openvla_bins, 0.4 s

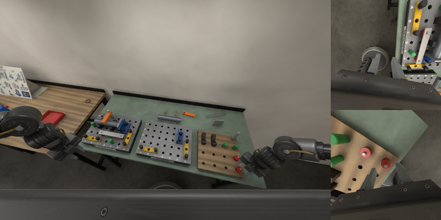R 455 340 645, 0 63 78, 56 64 -52, 54. L -449 224 570, 0 63 78, 42 -71 57, 32. Base. Head 0 51. Camera 812, 0 -63 -78

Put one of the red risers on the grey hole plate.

128 130 130 128 128 128 125 128 128 128 128 128 128 74 128 128 128 128 128
